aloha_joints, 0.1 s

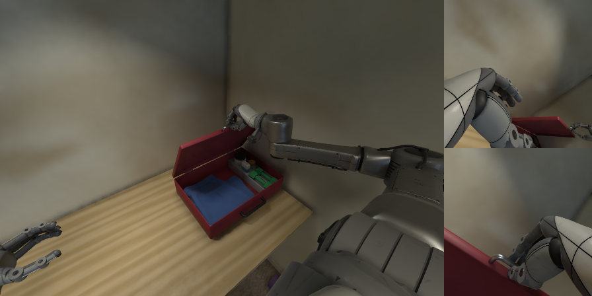R joints -12 79 -2 112 -10 -23 89, 613 -542 1227, 68 -5 -73, 73 -5 68, 5, tips 16 37 135, 25 58 136, 6 59 135, -11 59 131. L joints 36 66 -59 126 103 13 48, 556 88 1168, -7 -100 0, -100 7 -3, 59, tips 12 -13 134, 25 -88 136, 7 -88 135, -11 -89 132. Torso joints 884. Base. Head -41 36. Camera 124 -61 1599, 61 -54 -59, -66 -75 0
[0.624, 1.155, -1.038, 2.202, 1.801, 0.221, 0.837, 0.57, 0.012, -0.013, 0.134, 0.025, -0.088, 0.136, 0.007, -0.088, 0.135, -0.011, -0.089, 0.132, -0.209, 1.384, -0.035, 1.961, -0.171, -0.396, 1.548, 0.05, 0.016, 0.037, 0.135, 0.025, 0.058, 0.136, 0.006, 0.059, 0.135, -0.011, 0.059, 0.131, 0.884, 0.000, 0.000, 0.000, -0.721, 0.620]

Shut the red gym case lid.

[0.624, 1.157, -1.037, 2.204, 1.802, 0.222, 0.837, 0.57, 0.013, -0.013, 0.134, 0.025, -0.088, 0.136, 0.007, -0.089, 0.135, -0.011, -0.089, 0.132, -0.279, 1.336, 0.028, 1.999, -0.194, -0.394, 1.524, 0.00, 0.016, 0.056, 0.128, 0.023, 0.049, 0.132, 0.006, 0.058, 0.135, -0.011, 0.058, 0.130, 0.884, 0.000, 0.000, 0.000, -0.719, 0.620]
